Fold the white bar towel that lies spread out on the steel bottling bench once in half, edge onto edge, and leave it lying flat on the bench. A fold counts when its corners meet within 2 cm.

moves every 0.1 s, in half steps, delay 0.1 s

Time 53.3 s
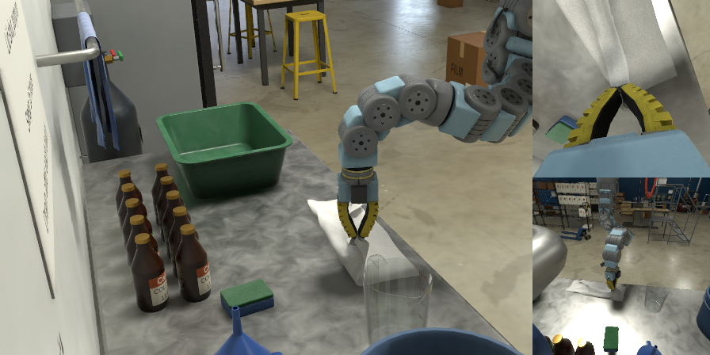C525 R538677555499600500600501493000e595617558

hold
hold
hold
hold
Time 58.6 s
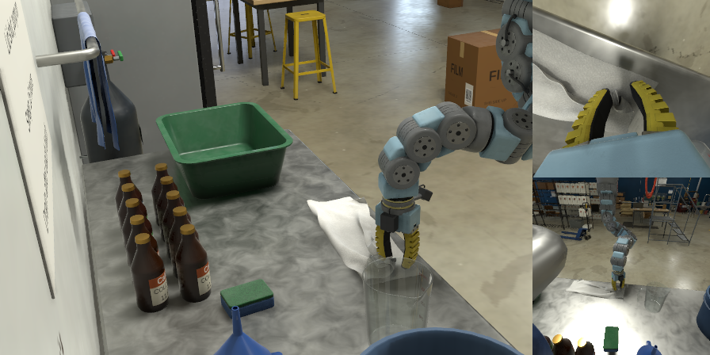C525 R559695555500600500579500438033e615629558

R503500495
R512500478
R523500458
R531500448
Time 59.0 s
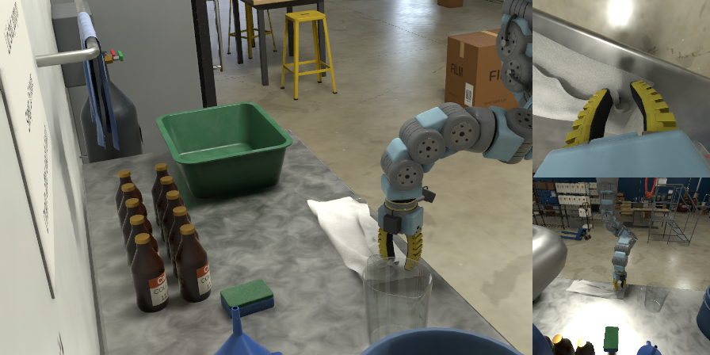C525 R561695550500600501579500439033e618628556

R530500446e523508487
R528500451e523512492
R523502458
R516510475
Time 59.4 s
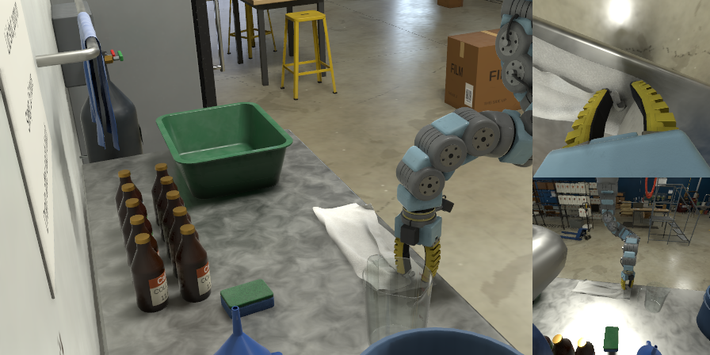C525 R568695539500600501579500439033e623629553

R506514492
R502510499
R502502501500498500508
R501472502500486500500
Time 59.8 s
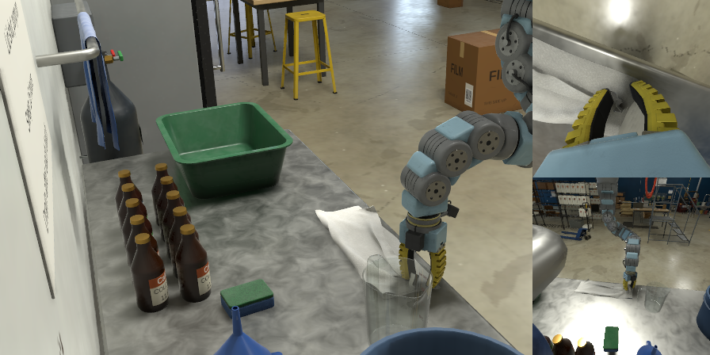C525 R568696538500600501580501440041e623629553

R494438508499474498516
R478432525499468498500
R463446544500466500510e470468498
R454462557501466498500e454476505
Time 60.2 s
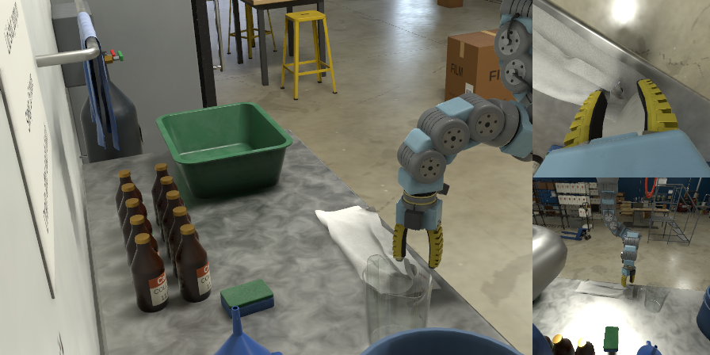C525 R564683543499600499591501458062e621623552

R449474560501466498510e446488513
R445482563502468499500e446486515
R449488560502470499500e449484517
R469494538500480500500e468490511
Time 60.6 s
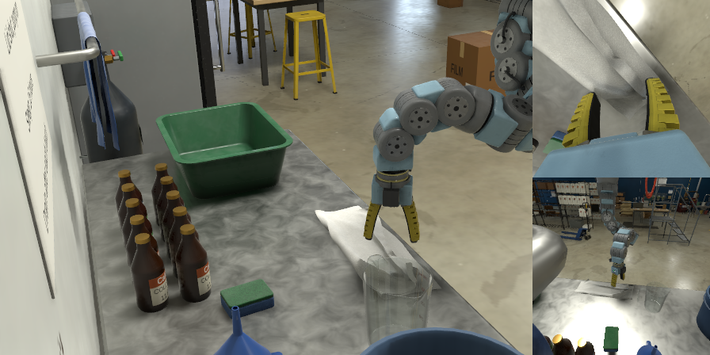C525 R552679558500600500599500484073e609620555

R491498513
hold
hold
hold
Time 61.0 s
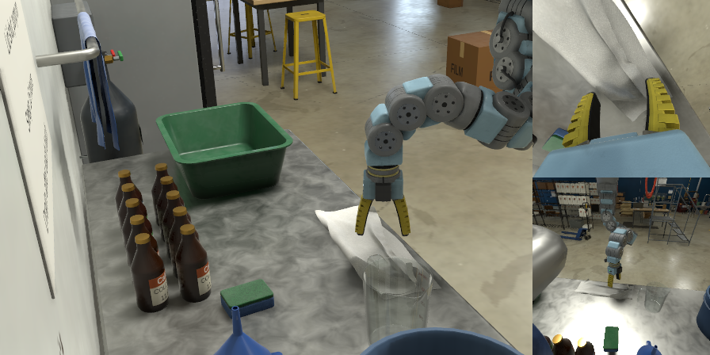C525 R551679559500600500599500485073e608619556

R500498521502486499496
R499496542500470500494
R500496550500466500500e496502516
R501496548500466500500e495492512
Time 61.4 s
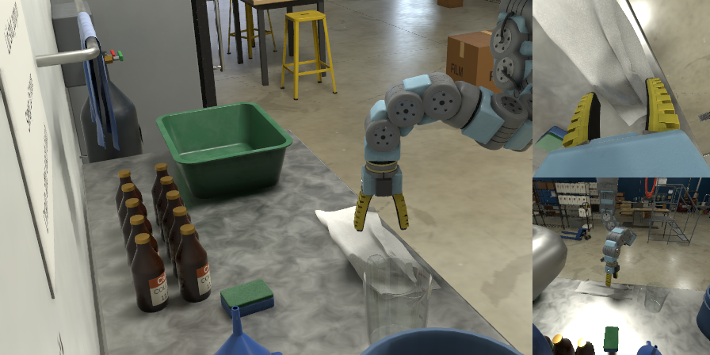C525 R551678566500600500600500503072e607620558

R501496548502466499492e493498512
R501498548502466499494e492506515
R501498548502466499500e492504515
R501500548502466499496e491496513
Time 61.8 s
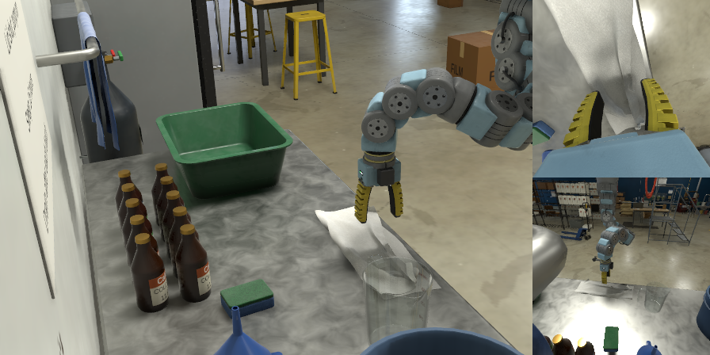C525 R552677577500600500596500529063e606620562

R502502549500466500500e490498515
R502502549500466500497e488502518
R501504548502466499500e488504518
R501506548502466499496e490504517
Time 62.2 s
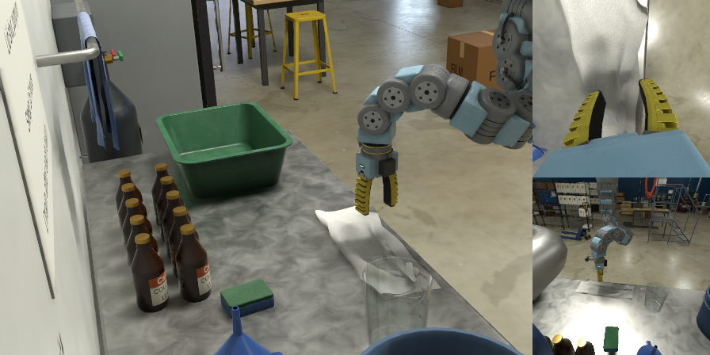C525 R552678588500600500585501553058e604620565

R504510549502466499500e491508519
R505512546502466499497e491506519
R505512546500466500500e491508521
R503512547500466500496e490512524
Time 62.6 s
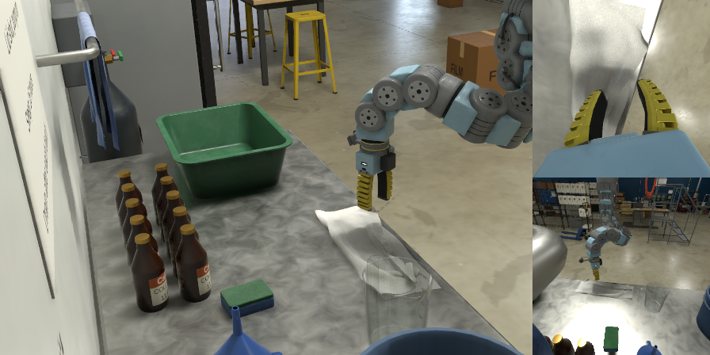C525 R553681598500600500567500574053e602621570

R503514547502466499500e490514524
R502516545500466500497e491506521
R504518545500466500500e491508521
R504518545502466499496e493510521
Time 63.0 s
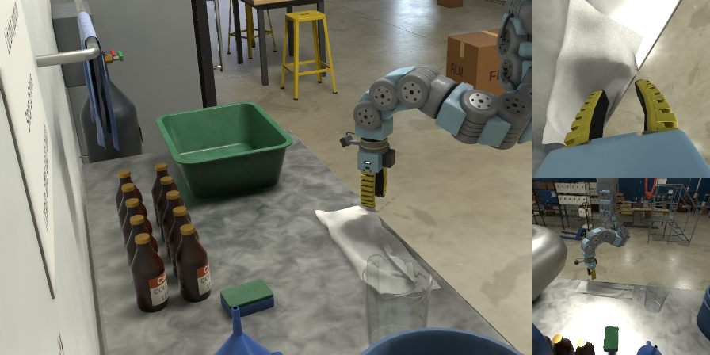C525 R554684609500600500545500589048e600624575

R506518544502466499500e494514524
R505518540500470500500e494510523
R505512524500482500500e497504511
Re501500502
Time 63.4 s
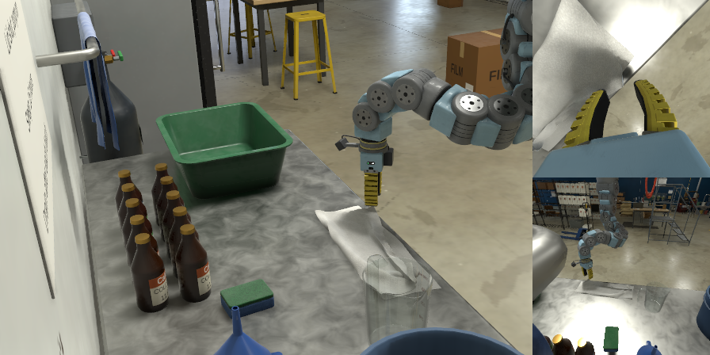C525 R555688617500600500525500597045e598626580

R500498500
hold
R500502500500500500481
R498520499500504500500
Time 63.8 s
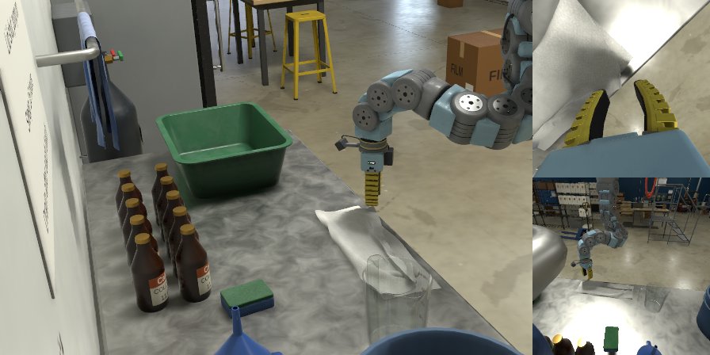C525 R555688617500600500525500597042e598626580

R494536500500508500500
R494534502
R496524501e508518506
R500516500
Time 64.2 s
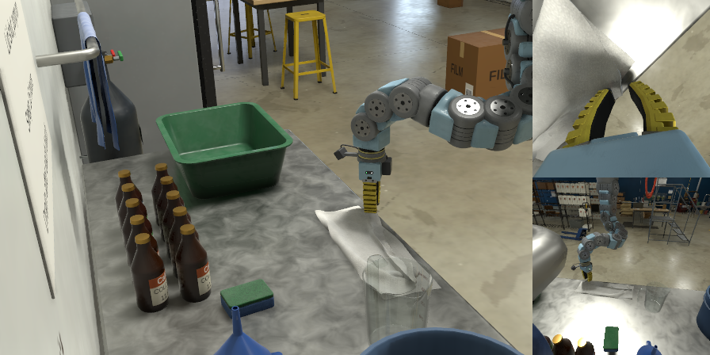C525 R554695617501600500528500596027e599629581

R502508499
hold
hold
R500500500501500502473
hold
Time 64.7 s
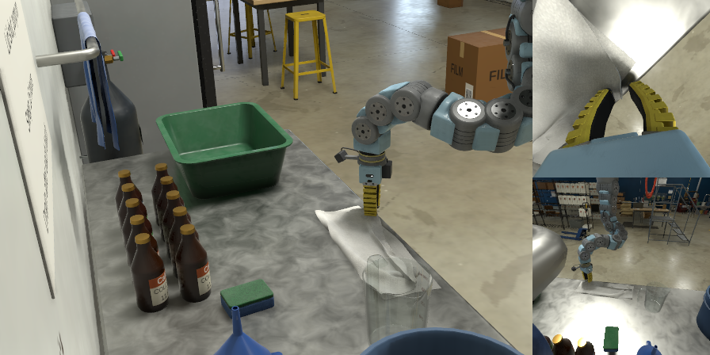C525 R554696617500600500528500596027e599630581

hold
hold
hold
hold
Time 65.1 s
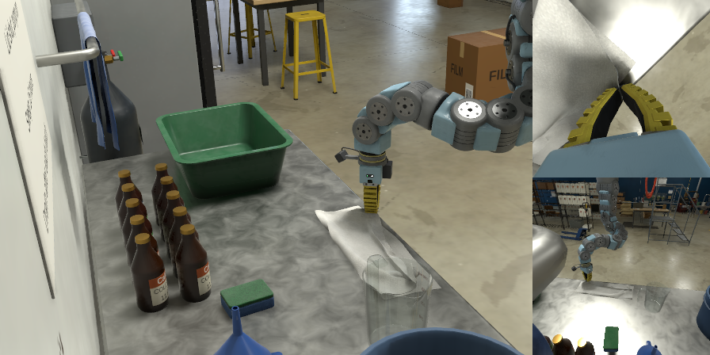C525 R554696617499600500528500596000e600630581

hold
hold
hold
hold
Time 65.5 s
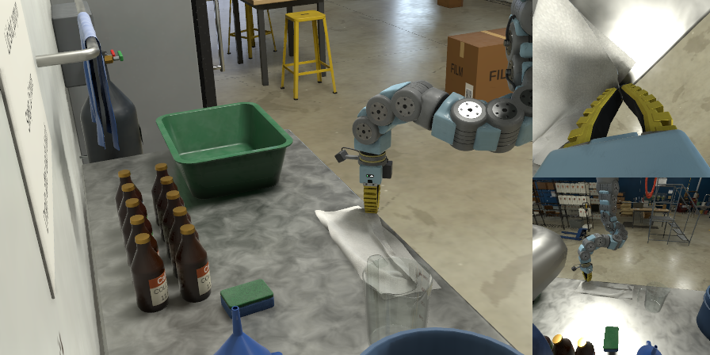C525 R554696617499600500528500596000e600630581

hold
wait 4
R486474494500508500500
R471446487500516500500
R460438482500518500500
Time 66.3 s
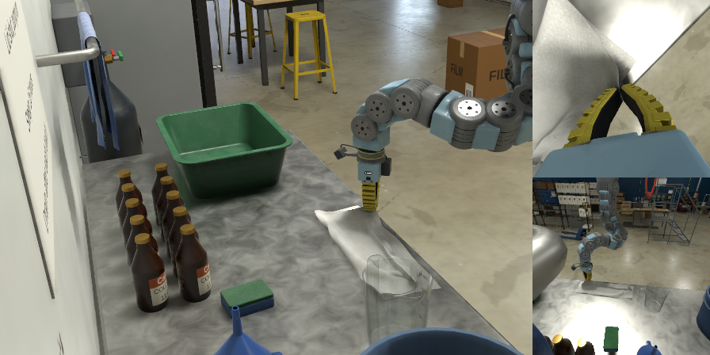C525 R552690615499600500534500594000e597627580

R455442482499518498500
R450450479499518498500
R446454478500518500500
R444464478498518501500
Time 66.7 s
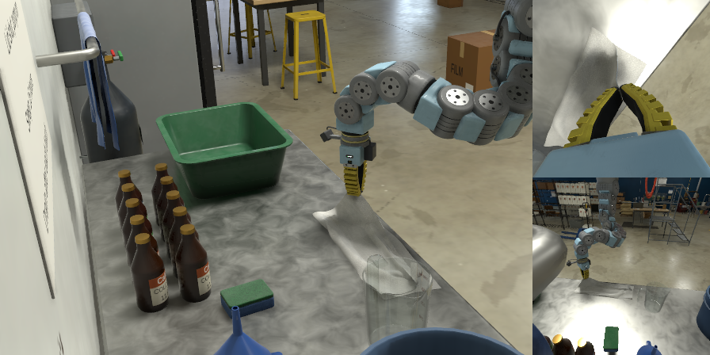C525 R541679611500600501547499588000e588620579

R437472476498518501500
R433484477498518501500
R436496481498516501500
R460498493499510502500
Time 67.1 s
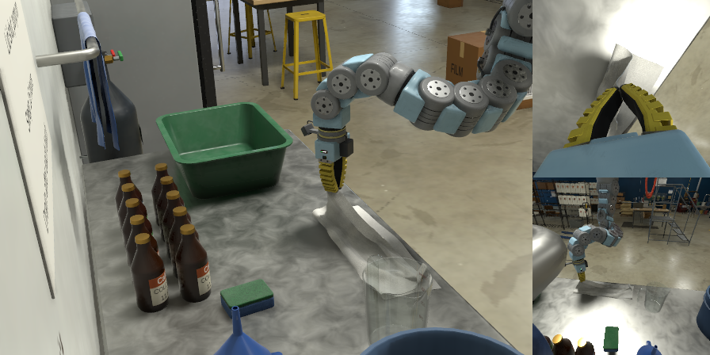C525 R527675606501600501558499581000e577616582

hold
R502502499
hold
hold
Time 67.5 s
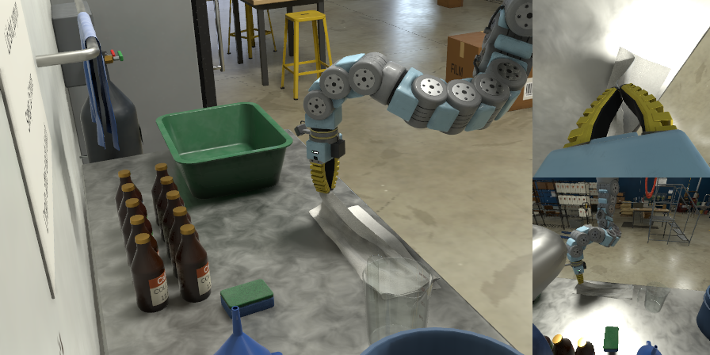C525 R525675606500600500559500580000e576616582

hold
hold
hold
hold
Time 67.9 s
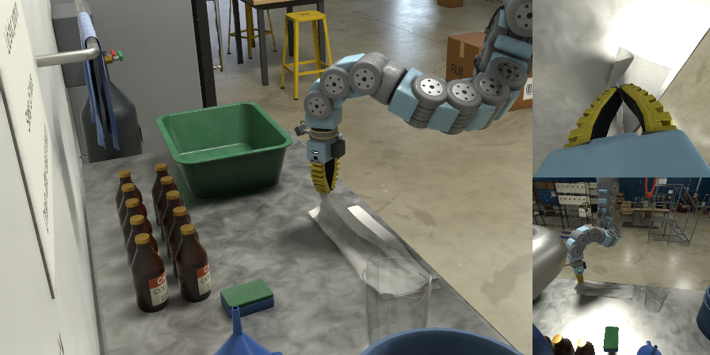C525 R525675606500600500559500580000e577616582

hold
hold
hold
hold
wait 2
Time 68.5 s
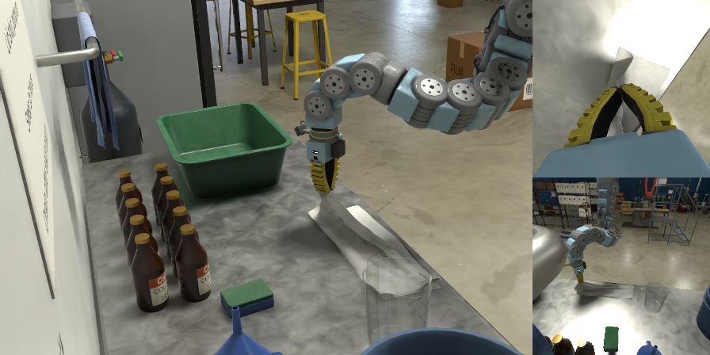C525 R525675606500600500559500580000e577616582

hold
hold
hold
hold
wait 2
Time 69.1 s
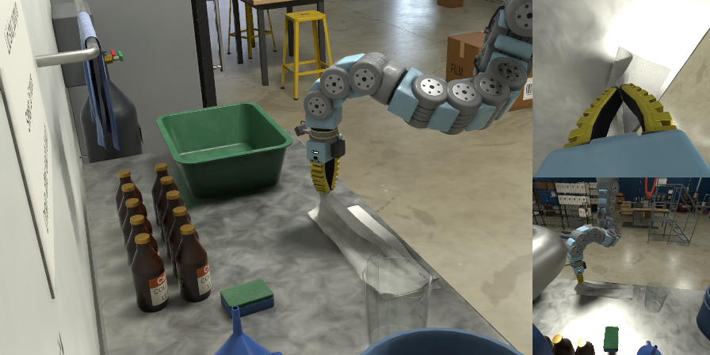C525 R525675606500600500559500580000e577616582

hold
hold
hold
hold
hold
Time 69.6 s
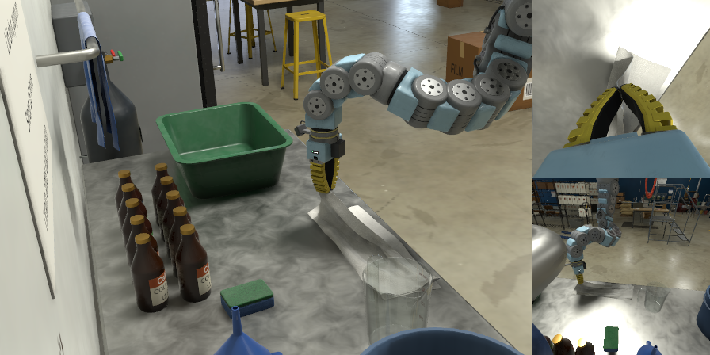C525 R525675606500600500559500580000e577616582

hold
hold
hold
hold
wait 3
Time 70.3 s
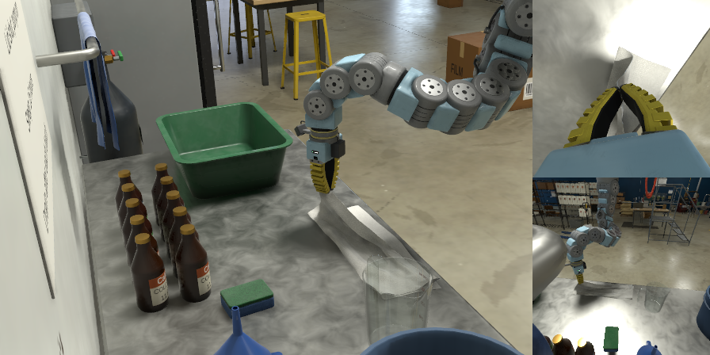C525 R525675606500600500559500580000e577616582

hold
hold
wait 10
R522500525500490500500
R543502550500482500500
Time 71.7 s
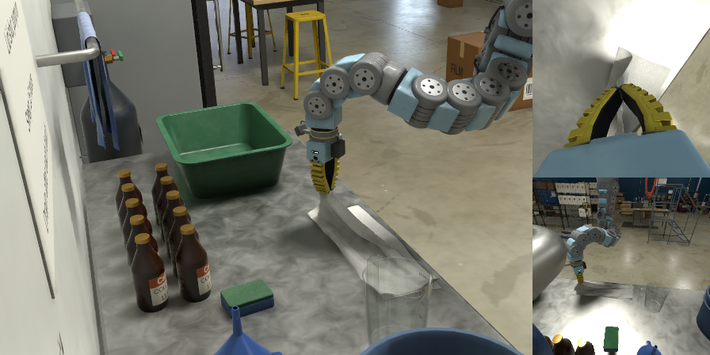C525 R526675606499600500558500581000e578616583

R550518552500478500500
R546534543501476498500e526524511
R546548539501476498500e529530513
R541554536502478499500e529536515
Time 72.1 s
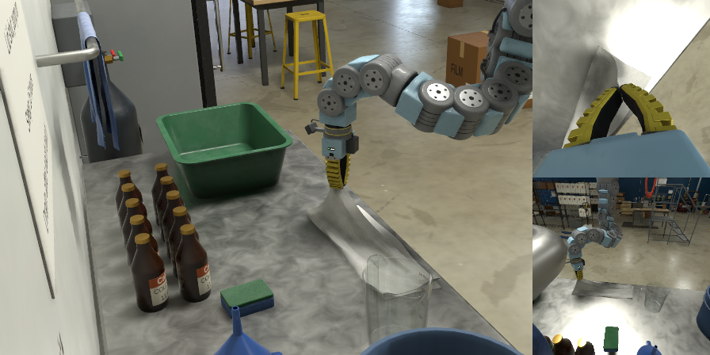C525 R536680617500600500544501590000e584622585

R536560531502478499500
R534560526500480500500
R527546515500488500500
R515528508
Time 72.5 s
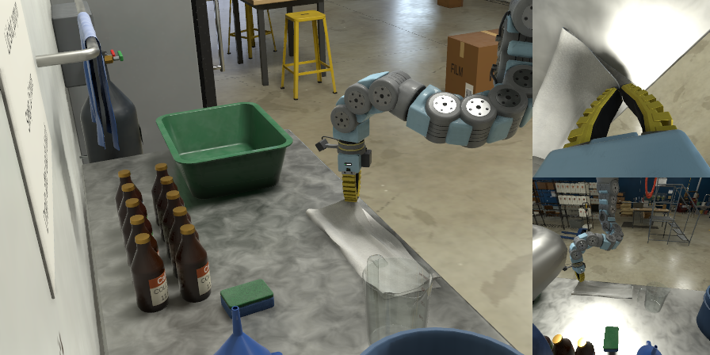C525 R545693624500600499529500596000e589630589

R505512503
hold
hold
hold
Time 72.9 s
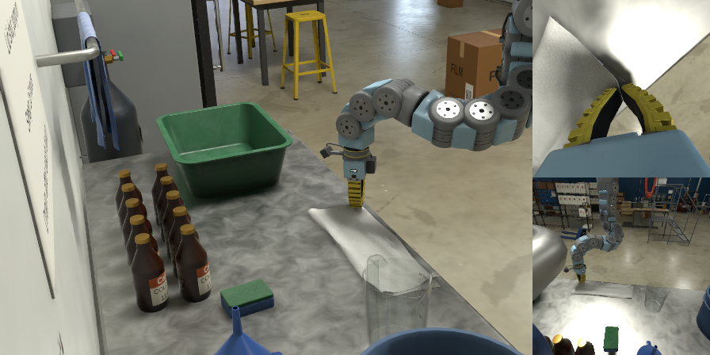C525 R546696624500600500529500596000e590631589

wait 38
R500500500500500500528
R501498502
R504498513
R507498525
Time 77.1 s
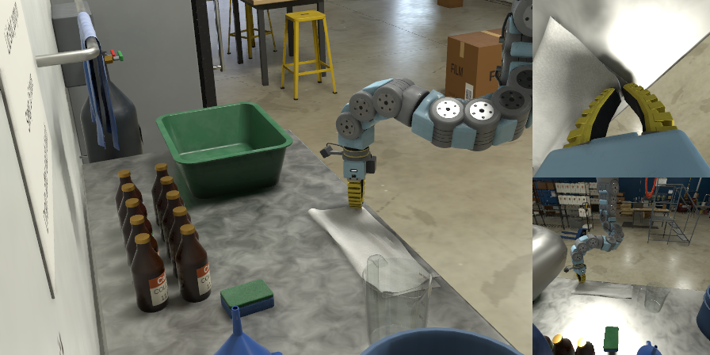C525 R546695625500600500529500596023e590631590

R509500531e493494510
R509502531e490484507
R505508519
R503510510
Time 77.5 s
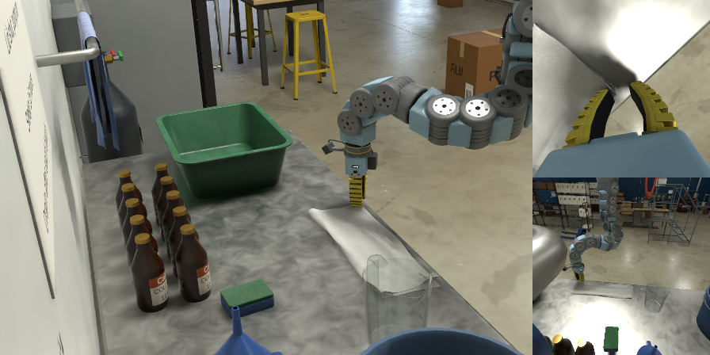C525 R548696631500600500529500596029e589630592

R501506502
R500498500500502500510
R499476496500514500500
R497454490502530499522
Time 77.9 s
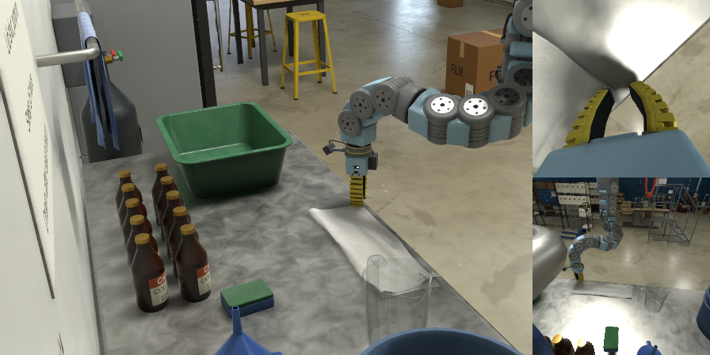C525 R548696632500600500531500595035e589629592

R497450476502536499500
R497458459500536500512
R496466449499536498500e505482467
R493474448499534498500e508490471
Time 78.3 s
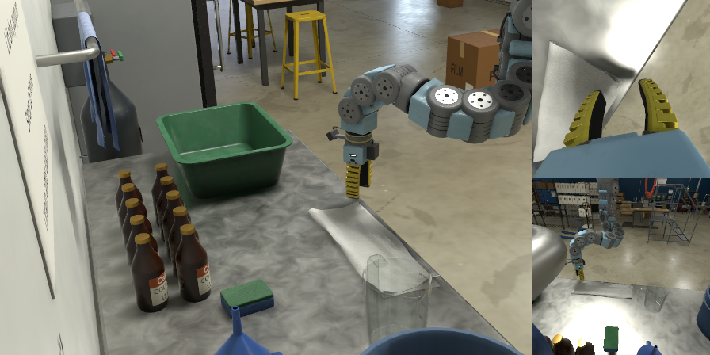C525 R547685625499600500555500584064e589622585

R495486466500520500500
R499496490
hold
hold
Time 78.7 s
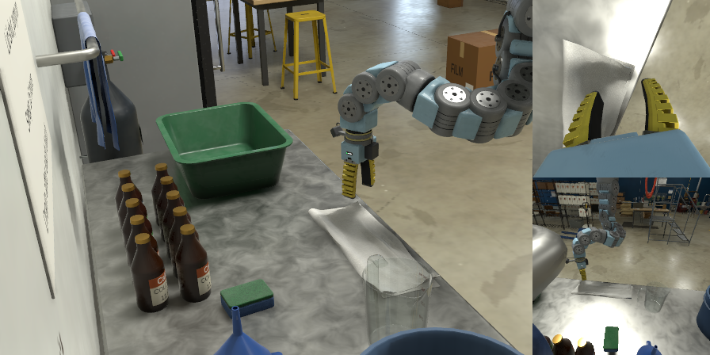C525 R547683620499600500565500576064e590621582

R510498456499510498490
R521496413500518500481e543500448
R526496395500520500500e556504442
R526496403500520500487e554498447
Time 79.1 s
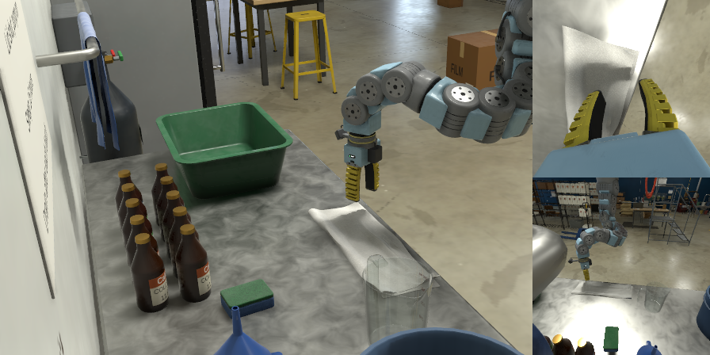C525 R550682607499600500571500570047e598621573

R526496403500520500500e553500454
R530498402499520498489e554502457
R533500403499520498500e555496459
R535500405500520500489e556500463
